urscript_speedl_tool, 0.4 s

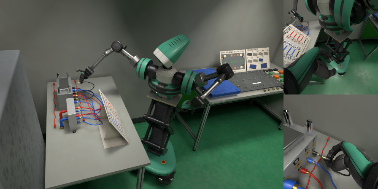R -508 1096 1774, -32 95 -5, -32 -6 95, 14, tips 15 33 124, 23 61 125, 6 62 125, -10 43 56, -22 42 51. L 427 951 1227, 34 92 22, 69 -9 -72, 29, tips 15 -25 124, 24 -69 125, 7 -68 125, -10 -40 66, -21 -39 60. Base. Camera 2093, 4 56 83, 100 -8 0

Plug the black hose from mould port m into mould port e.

speedl(in_tool([0.075, -0.006, 0.055, 0.01, 0.06, -0.02]), a=5) # right
rq_move(255) # right
set_thumb([0.000, 0.000, 0.000]) # right
set_index([0.000, 0.000, 0.000]) # right
set_middle([0.000, 0.000, 0.000]) # right
set_ring([0.000, 0.000, 0.000]) # right
set_little([0.000, 0.000, 0.000]) # right
speedl(in_tool([0.000, 0.000, 0.000, 0.00, 0.00, 0.00]), a=5) # left
rq_move(177) # left
set_thumb([0.000, 0.000, 0.000]) # left
set_index([0.000, 0.000, 0.000]) # left
set_middle([0.000, 0.000, 0.000]) # left
set_ring([0.000, 0.000, 0.000]) # left
set_little([0.000, 0.000, 0.000]) # left
set_base([0.000, 0.000, 0.000])
